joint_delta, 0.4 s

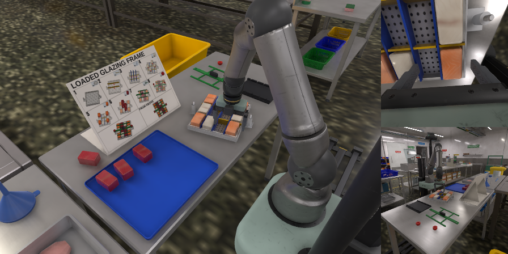R joints 1 27 -32 125 24 35 23, 399 -194 48, 0 0 -100, -96 -29 0, 106. Torso joints 521. Base. Camera -8 547 749, 48 -58 -65, -78 -63 -1

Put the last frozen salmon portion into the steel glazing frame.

R499502501498501500501500
